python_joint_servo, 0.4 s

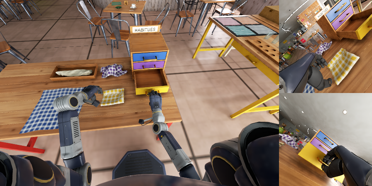R joints -7 -14 -10 87 -144 -28 143, 505 -124 62, 85 0 -53, 53 1 85, 0, tips 16 40 122, 21 53 123, 4 55 123, -12 56 122, -27 56 110. L joints 48 9 -39 112 23 -72 -20, 492 214 112, 20 -6 -98, -95 25 -21, 44, tips 14 -17 124, 21 -76 125, 4 -77 125, -13 -77 122, -28 -79 110. Torso joints 591. Base. Head -6 54. Camera 107 -7 662, 58 -6 -81, -10 -100 0
right.servo_j([-0.118, -0.251, -0.172, 1.520, -2.518, -0.483, 2.502])
right.gripper.move(0.000)
right.move_thumb(0.016, 0.040, 0.122)
right.move_index(0.021, 0.053, 0.123)
right.move_middle(0.004, 0.055, 0.123)
right.move_ring(-0.012, 0.056, 0.122)
right.move_little(-0.027, 0.056, 0.110)
left.servo_j([0.846, 0.149, -0.680, 1.947, 0.407, -1.253, -0.349])
left.gripper.move(0.044)
left.move_thumb(0.014, -0.017, 0.124)
left.move_index(0.021, -0.076, 0.125)
left.move_middle(0.004, -0.077, 0.125)
left.move_ring(-0.013, -0.077, 0.122)
left.move_little(-0.028, -0.079, 0.110)
torso.move(0.591)
base.move(0.000, 0.000, 0.000)
head.move(-0.098, 0.949)

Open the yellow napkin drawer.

right.servo_j([-0.173, -0.284, -0.142, 1.544, -2.484, -0.505, 2.477])
right.move_thumb(0.021, 0.068, 0.107)
right.move_index(0.020, 0.043, 0.118)
right.move_middle(0.005, 0.051, 0.121)
right.move_ring(-0.012, 0.052, 0.120)
right.move_little(-0.027, 0.055, 0.109)
left.servo_j([0.847, 0.146, -0.679, 1.947, 0.407, -1.252, -0.352])
left.move_thumb(0.015, -0.018, 0.124)
left.move_middle(0.004, -0.076, 0.125)
